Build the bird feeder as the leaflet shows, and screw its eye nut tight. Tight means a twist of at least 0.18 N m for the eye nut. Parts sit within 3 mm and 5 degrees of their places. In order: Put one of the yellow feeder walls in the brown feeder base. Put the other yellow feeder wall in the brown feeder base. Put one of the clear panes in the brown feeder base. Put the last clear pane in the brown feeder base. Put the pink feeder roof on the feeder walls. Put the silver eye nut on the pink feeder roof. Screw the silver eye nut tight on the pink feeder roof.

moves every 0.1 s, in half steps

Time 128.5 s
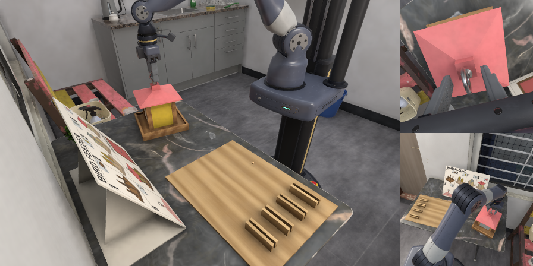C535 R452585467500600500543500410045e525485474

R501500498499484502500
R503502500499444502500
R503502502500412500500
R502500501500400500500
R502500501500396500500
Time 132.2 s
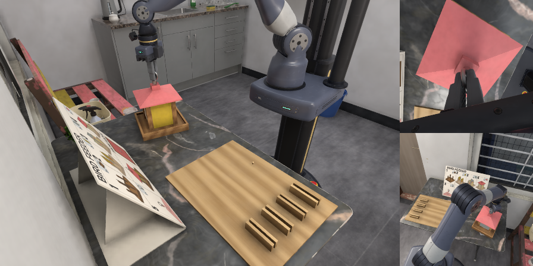C535 R452585467500600500545500589005e525485474

R502502501500602500500
R502502501500602500500
R502502501500600500500
R502502501500600500500
R502502501500602500500
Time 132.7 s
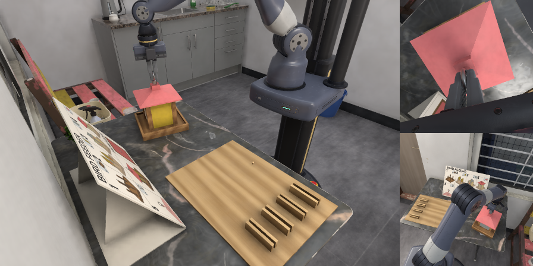C535 R452585467500600500599500516005e525485474

R502502501500602500500
R502502501500602500500
R502502501500602500500
R502502501499602502500
R502502501499602502500
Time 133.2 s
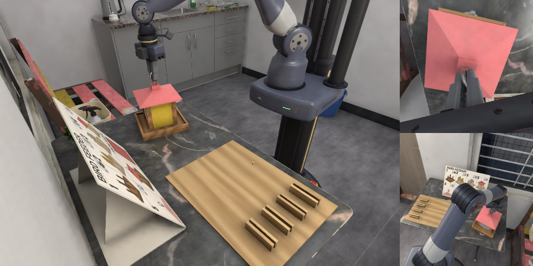C535 R452585467500600500571500430005e525485474

R502502501500596500500
R502502501500560500500
hold
hold
hold
R502502501500500500540
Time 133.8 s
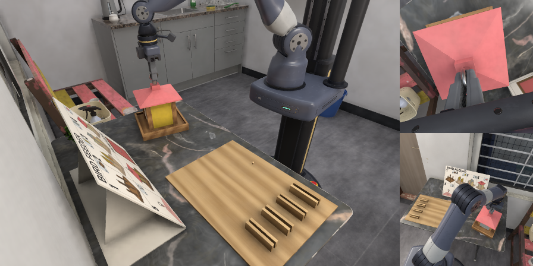C535 R452586467500600500542500409005e525485474

hold
hold
hold
hold
hold
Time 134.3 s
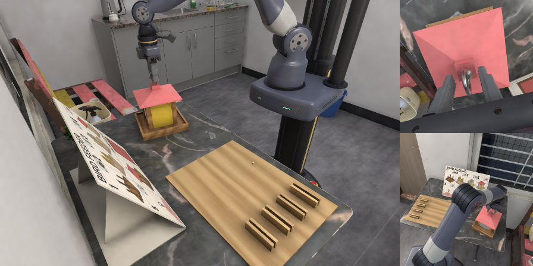C535 R452586467500600500542500409042e525485474

hold
hold
R502498501499478502500
R500498500499436502500
R501498498500406500500
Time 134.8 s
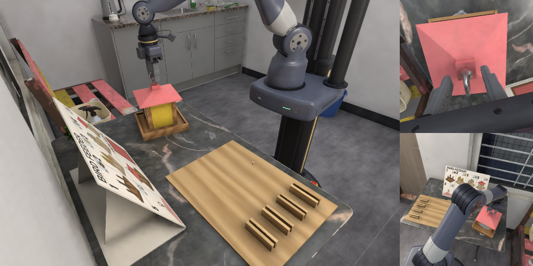C535 R452586467499600500561500421045e525485474

R503500500502396501500
R502500501502394501500
R502498501500394500500
R502498501500396500500
R502498501500396500500
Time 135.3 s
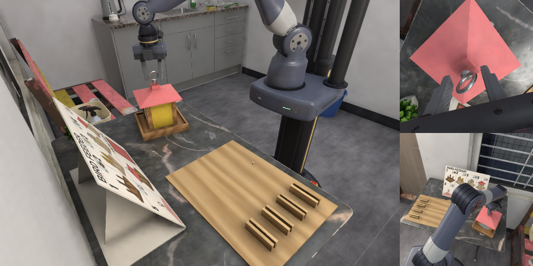C535 R452586468499600500600501507045e525485474

R502500501501396498500
R502500501501396498500
R501500498500396500500
R500498500500394500500
R502498501500394500500
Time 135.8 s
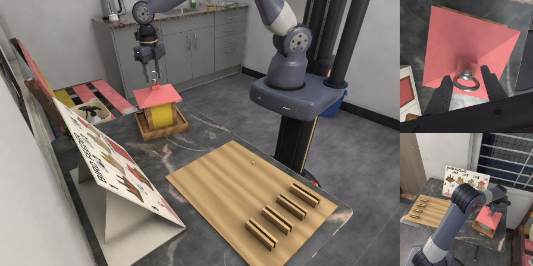C535 R452586467500600500550500587045e525485474

R502498501500396500500
R503498500500396500500
R501500498500396500500
R503500500500418500500
R502498501500462500500
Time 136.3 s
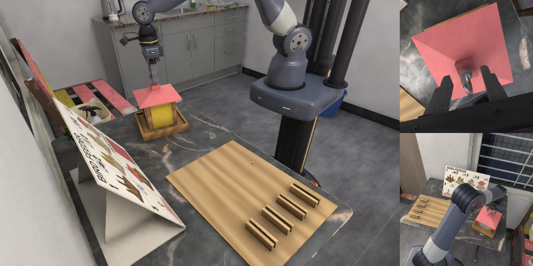C535 R452586467500600500462500593045e525485474

R502498501500490500500
hold
R500500500500500500460
R502500501500500500460
R502498501500500500460
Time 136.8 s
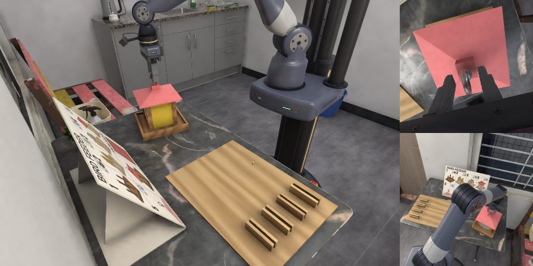C535 R452586467500600500458500591033e525485474

R502498501500500500467
hold
hold
hold
hold
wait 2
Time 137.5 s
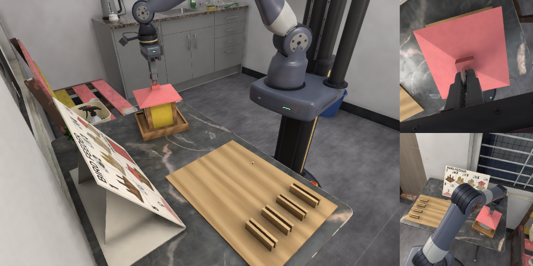C535 R452585467500600500458500591005e525485474

R502502501500516500500
R502504501500536500500
R502504501500564500500
R500504500500588500500
R500504500500600500500
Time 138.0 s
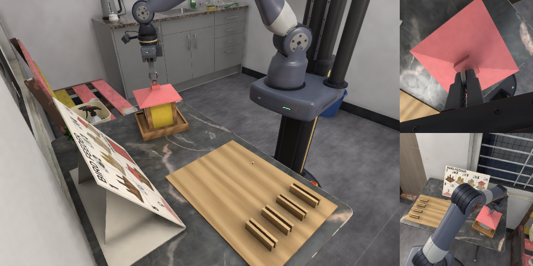C535 R452585467500600500500500600005e525485474

R500502500500600500500
R500502500500600500500
R500502500500602500500
R500502500500602500500
R502502501500602500500
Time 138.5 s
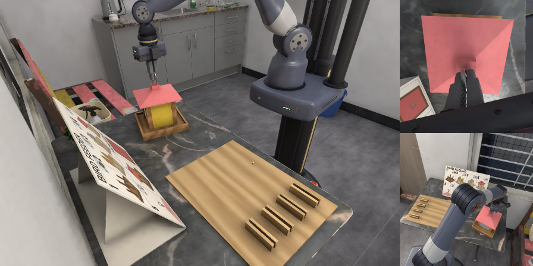C535 R452586467500600500581500559005e525485474

R502502501500602500500
R502502501500602500500
R502502501500602500500
R502502501500602500500
R502502501500602500500
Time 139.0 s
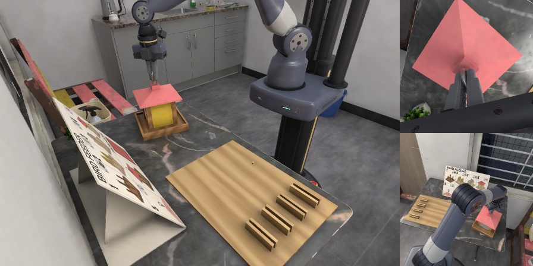C535 R452586467500600500595500469005e525485474

R502502501500600500500
R502502501500602500500
R502502501500594500500
R502502501500560500500
R502502501500524500500
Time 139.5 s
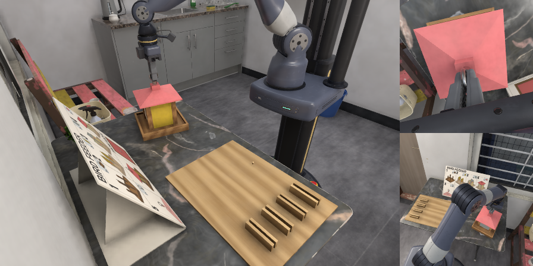C535 R452586467500600500544500410005e525485474

hold
hold
R502502501500500500540
hold
hold
